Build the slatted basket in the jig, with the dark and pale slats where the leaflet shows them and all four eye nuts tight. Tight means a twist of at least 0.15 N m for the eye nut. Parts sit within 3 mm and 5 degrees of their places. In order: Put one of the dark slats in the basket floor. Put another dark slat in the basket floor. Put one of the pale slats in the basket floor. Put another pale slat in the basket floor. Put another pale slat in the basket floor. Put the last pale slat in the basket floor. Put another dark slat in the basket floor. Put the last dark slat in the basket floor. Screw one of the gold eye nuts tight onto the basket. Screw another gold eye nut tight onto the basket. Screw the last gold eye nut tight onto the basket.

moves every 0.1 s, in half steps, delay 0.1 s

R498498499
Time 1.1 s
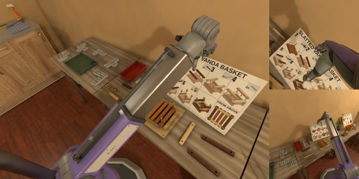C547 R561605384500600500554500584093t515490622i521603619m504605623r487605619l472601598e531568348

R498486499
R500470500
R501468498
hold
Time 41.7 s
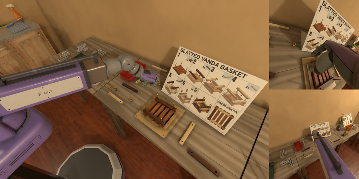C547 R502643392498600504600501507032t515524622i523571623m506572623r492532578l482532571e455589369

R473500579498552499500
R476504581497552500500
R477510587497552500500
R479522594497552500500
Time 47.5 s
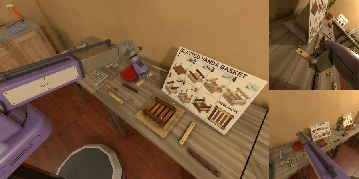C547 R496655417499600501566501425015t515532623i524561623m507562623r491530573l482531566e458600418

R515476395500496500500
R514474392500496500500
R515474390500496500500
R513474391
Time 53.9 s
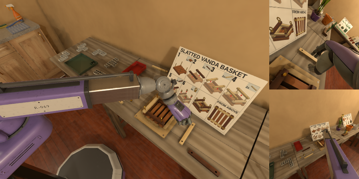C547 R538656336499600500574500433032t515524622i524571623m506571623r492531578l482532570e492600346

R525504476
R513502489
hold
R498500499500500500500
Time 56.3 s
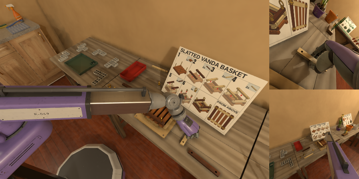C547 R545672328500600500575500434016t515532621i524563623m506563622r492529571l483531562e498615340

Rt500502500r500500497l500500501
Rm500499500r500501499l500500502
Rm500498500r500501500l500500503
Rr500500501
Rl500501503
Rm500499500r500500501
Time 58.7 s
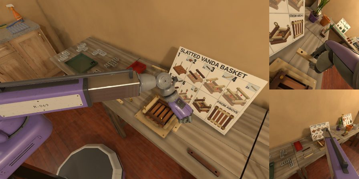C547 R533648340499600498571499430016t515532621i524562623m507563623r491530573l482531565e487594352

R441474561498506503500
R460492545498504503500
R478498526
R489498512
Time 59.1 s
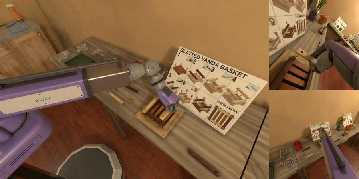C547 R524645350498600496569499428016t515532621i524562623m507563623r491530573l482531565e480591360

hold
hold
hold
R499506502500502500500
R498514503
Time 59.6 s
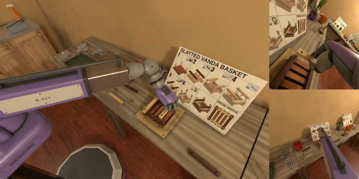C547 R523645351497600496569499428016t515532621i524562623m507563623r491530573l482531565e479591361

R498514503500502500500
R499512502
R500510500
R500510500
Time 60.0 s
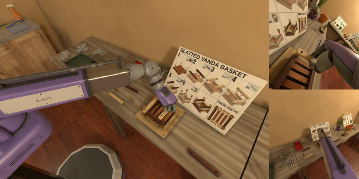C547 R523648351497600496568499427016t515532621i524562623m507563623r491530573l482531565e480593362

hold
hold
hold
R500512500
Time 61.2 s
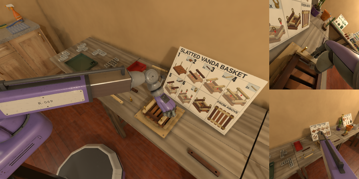C547 R523659351497600496568499427021t515529622i524565623m507566623r491530573l482531565e480603362

Ri500507500r500501503l500501502
Rr500501503l500501502
Rr500501503l500501502
Rl500501502
R501494498l500501504
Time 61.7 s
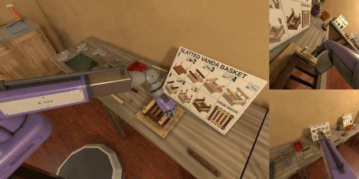C547 R523659351497600496568499427032t515525622i524571623m507571623r491531577l482532568e480603362

R500486500r500500501
R499478502l500500501
R495474511500492500500l501500501
R487476525500482500500
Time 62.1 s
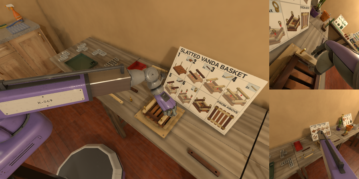C547 R523655352497600496570499428032t515525622i524571623m507571623r491531578l482532570e479600363

R478474544500470500500
R473470562501458498500
R465464576503448500500
R457460587503442500500
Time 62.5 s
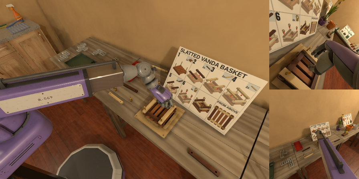C547 R518650362499600496585499447032t515525622i524571623m507571623r491531578l482532570e472596365

R457458597503438500500
R461460605503438500500
R470472609503440500500
R483484609504444501500
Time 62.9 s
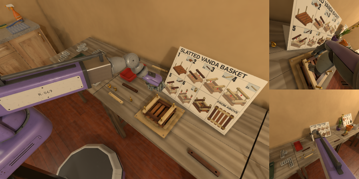C547 R509642383500600496599499488032t515525622i524571623m507571623r491531578l482532570e460589372

R499500608504450501500
R511518604504456501500
R519528603503460502500
R524526606503462502500
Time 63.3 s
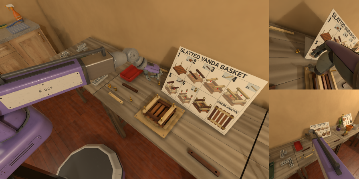C547 R510644409501600498596500527032t515525622i524571623m507571623r491531578l482532570e463590385

R526526610503464500500
R526528610503464500500
R529530610504464501500
R530530608504464501500
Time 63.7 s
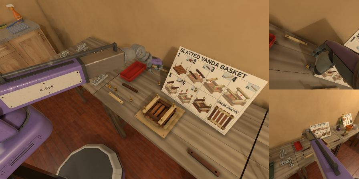C547 R515649429501600498587500549032t515525622i524571623m507571623r491531578l482532570e471594397

R529528607503464500500
R525524605502464501500
R520518588502470501500
R516514566503478500500
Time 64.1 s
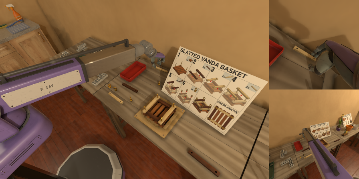C547 R521656454500600499570501571032t515525622i524571623m507571623r491531578l482532570e484600417

R511510540504486501500
R506504519
R504500505502498501500
hold
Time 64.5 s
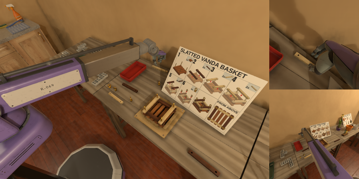C547 R522657460500600500565500576032t515525622i524571623m507571623r491531578l482532570e488602421

hold
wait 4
R498496496
hold
hold
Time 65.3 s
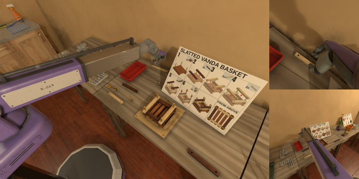C547 R522657460499600500565500576032t515525622i524571623m507571623r491531578l482532570e488602421

hold
R503518502500500497500
R507538507500502497500
R510548507
R509546504t500501500i500497500m500498500
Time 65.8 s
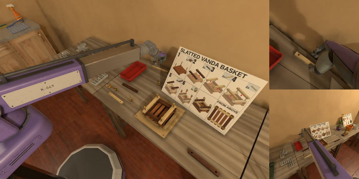C547 R523661460501600500566500575032t515525622i524571623m507571623r491531578l482532570e488606422

R506544499t500504500i500494500m500495500
R501536498m500495500
R500518500t500504500m500496500
Rt501506499i499495499m499496499r500500498l500500499
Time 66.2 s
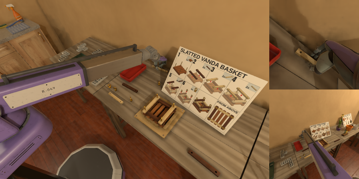C547 R525671461500600500566500575024t515527622i524567623m507567623r491531578l482532570e490614422

Rt500499500i500499500m500499500r500500499l500500501
Rt500500501l500500501
R500498497i500499500m500499500
Rt500504500i500495499m500495500
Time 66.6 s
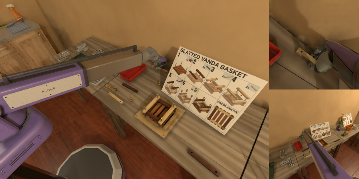C547 R525672461501600500566500575020t515529622i524565623m506565623r491531578l482532570e490615423

R498500496t500506500i500495499
Rt500506499m500496500
Rt500503499i500501500m500499499l501500500
Rr500499497l501500498
Rr500499496l501500497
Ri499499500
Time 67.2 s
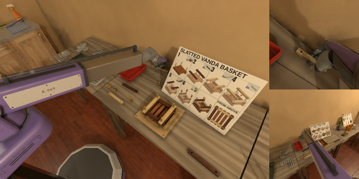C547 R525672461501600500566500575016t515532622i524563623m507562623r491531576l482532569e490615422

Ri499500500r500500497l501500498
hold
hold
R500490500
R501478498
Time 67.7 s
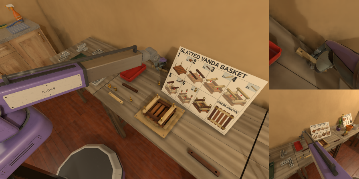C547 R525672461501600500566500575016t515532622i523563623m507562623r492531574l482532566e490615422

R501462498
R501454498
R501456498
R498466499
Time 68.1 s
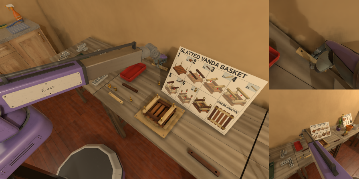C547 R525664461501600500566500575016t515532622i523563623m507562623r492531574l482532566e490608422

R498480499
R498490499
hold
hold
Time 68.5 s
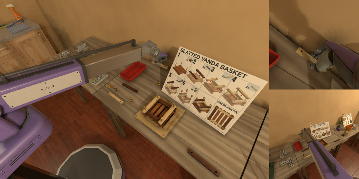C547 R525661461501600500566500575016t515532622i523563623m507562623r492531574l482532566e490606422

R492486477
R484472451
R473456431500502500500
R467450422
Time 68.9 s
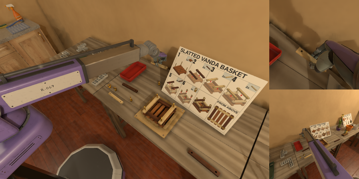C547 R522656452501600500566499575016t515532622i523563623m507562623r492531574l482532566e486601414

R465446415
R467448412
R471454407
R472462406
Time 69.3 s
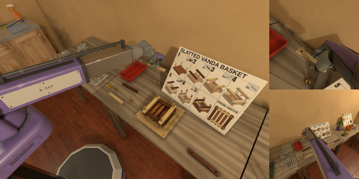C547 R515646434501600500567499574016t515532622i523563623m507562623r492531574l482532566e478592397

R471470400
R472480396
R473490397497500500500
R476496396
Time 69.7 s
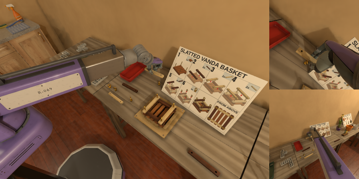C547 R510641415501600500567499574016t515532622i523563623m507562623r492531574l482532566e473588382

R484498392
R495500390
R513498393
R528498400
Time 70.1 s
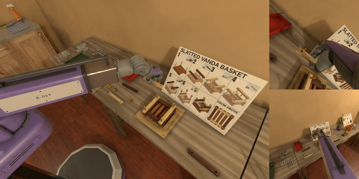C547 R508641392501600500567500574016t515532622i523563623m507562623r492531574l482532566e468588363

R544504408497502500500
R553510417
R547512438
R537510460
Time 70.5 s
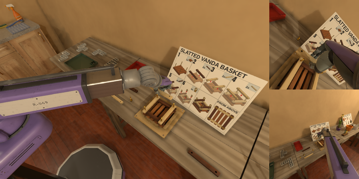C547 R519643372501600499567500574016t515532622i523563623m507562623r492531574l482532566e478589345

R520506480
R509502491
R502500497
hold
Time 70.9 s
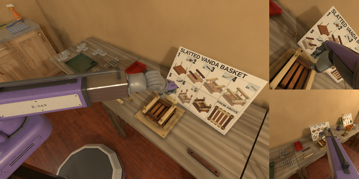C547 R522644370501600499567501574016t515532622i523563623m507562623r492531574l482532566e481590342

hold
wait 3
R497498500t501503499i500499500r500499498
hold
R499498502
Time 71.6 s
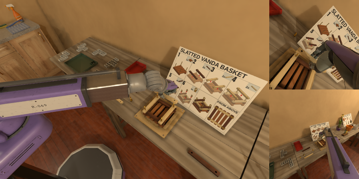C547 R521644370501600498567501574016t515532622i523563623m507562623r492530573l482532566e481590342

hold
hold
R497510500502496501500
R499518502504494501500
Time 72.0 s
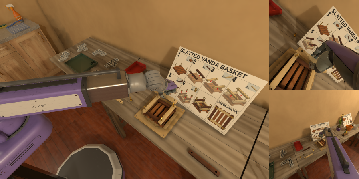C547 R521645370501600499567500575016t516532622i523563623m507562623r492530573l482532566e481591342

R500520500504496501500
R500516500
R498512499
R498508499
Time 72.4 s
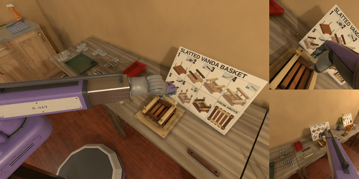C547 R521648370500600501565499576016t516532622i523563623m507562623r492530573l482532566e482594342

R500504500
R500502500
hold
hold
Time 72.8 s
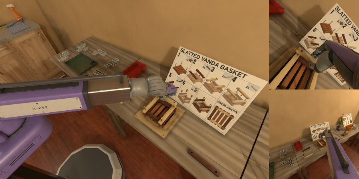C547 R522650370500600501565499576016t516532622i523563623m507562623r492530573l482532566e482595342

R498516499500498500500t500501500
R497532500501498498500m500499500r500500499
R498532499t500499500i500501500m500501500r500500501
R500520497r499500500
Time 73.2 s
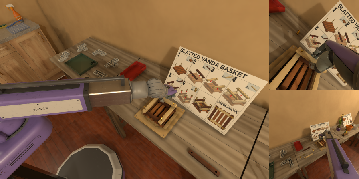C547 R521655370501600501564499576017t515531622i523563623m507563623r492530573l482532566e482599341

Rt500499500i500502500m500502500r500500499
Rt500499500i500502500r500500499
Rt500497500i500504500m500504500r501500500
Rt500494500i500506500m500507500r500501502l500500502
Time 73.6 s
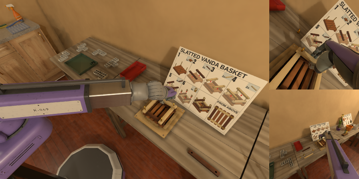C547 R521656370501600501565498576021t515530622i523566623m507565623r492530574l482532566e482600341

Rt500494500r499501503l500501502
R500500500r499501503l500501502
Rt500499500i501500500m499500500l500501502
Rt500498500i500502500m500502500r500500501
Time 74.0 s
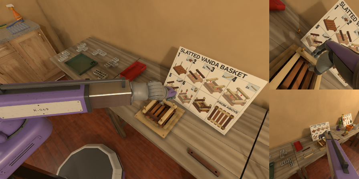C547 R522656370501600501565498576031t515524622i524571623m506571623r491531577l482532569e482601341

Ri500502500
Rt500498500l500500501
Rt500501500i501500500m500499500l500500502
Rt500504500i500499500
R498496499t500501500i500501500m499500500
R498494499i500499500m500499500
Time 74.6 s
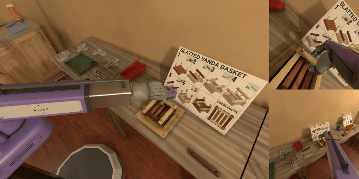C547 R522656370501600501565498576031t515525622i524572623m506572623r491531578l481532570e482600341

hold
R500490500
R497480500
R491464506
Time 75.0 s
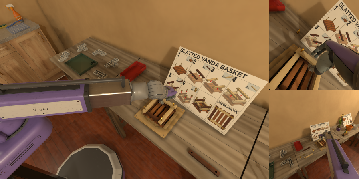C547 R521654370501600501565498576032t515524622i524571623m506571623r491531578l481532570e482599341

R482448512
R459454532
R433474555
R417494571500502500500
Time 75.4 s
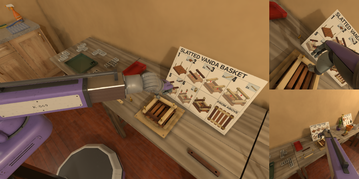C547 R515646375501600501565498576032t515524622i524571623m506571623r491531578l481532570e477592344

R416508575
R416514575
R414514571502502501500
R415514569
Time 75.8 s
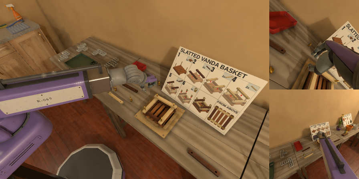C547 R497647390501600501566499576032t515524622i524571623m506571623r491531578l481532570e461592356

R417514573499502502500
R420514576
R419512577
R417512573502502501500
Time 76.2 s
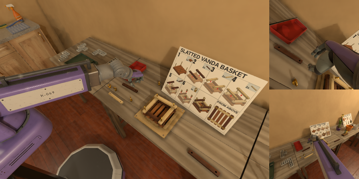C547 R477651408501600500567500574032t515524622i524571623m506571623r491531578l481532570e441595372

R414514571
R412516570
R415516569500502500500
R416514572
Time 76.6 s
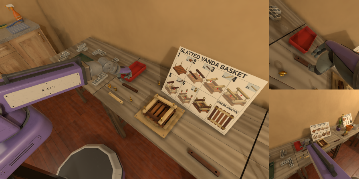C547 R459654424501600500568499573032t515524622i524571623m506571623r491531578l481532570e425598384

R414514574
R428512562500500503500
R447508546
R468504527
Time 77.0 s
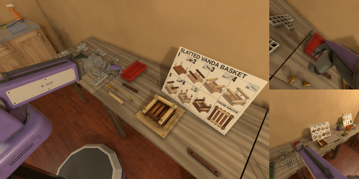C547 R443657437500600499569500573032t515524622i524571623m506571623r491531578l481532570e413600395

R487502511
R496500502
hold
hold
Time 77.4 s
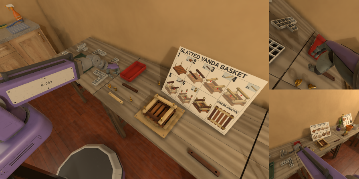C547 R441658439500600500568500573032t515524622i524571623m506571623r491531578l481532570e412600396

hold
R501498498500502500500
B498499500
B491494500
B480486500
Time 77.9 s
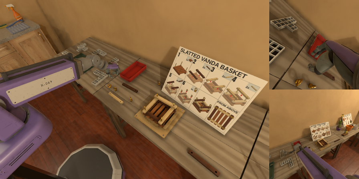C547 R441658438500600500569500572032t515524622i524571623m506571623r491531578l481532570e412600396

B468478500
B459472500
B454468500
B454468499
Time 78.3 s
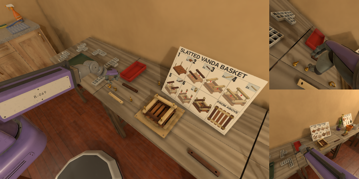C547 R442657420500600500569500572032t515524622i524571623m506571623r491531578l481532570e412600380

B459472499
B467477500
B478485500
B490493500
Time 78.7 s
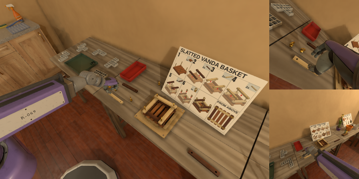C547 R443657399500600500569500572032t515524622i524571623m506571623r491531578l481532570e413600359

hold
hold
hold
hold
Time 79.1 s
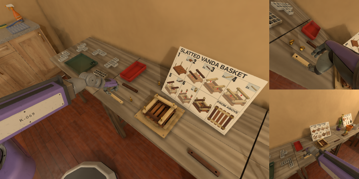C547 R443658398500600500569500572032t515524622i524571623m506571623r491531578l481532570e413600356

R501520498
R502540501500502500500
R500550500
R498548499500502500500t500502500i500499500m500499500
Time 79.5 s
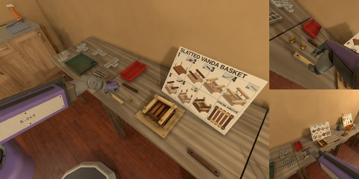C547 R443663398500600500570500572032t515524622i524571623m506571623r491531578l481532570e413604356

R498542499t500505500i500496500m500495500
R500534497i500496500
R500520497t500504500i500496500
Rt500507498i499497499m500497499r500500499l501500500
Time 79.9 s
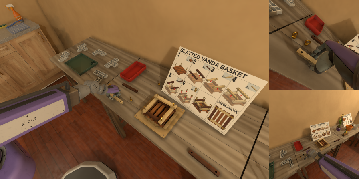C547 R443672398500600500570500571023t515529622i524567623m506566623r491531578l481532570e413612357

Rt501516494i499492498m500492497r500499496l501499497
Rt502521492i499490498m499490496l502499496
Rt501512496i499494499m499494498r500499496
Rt501509497r500499496l502500496
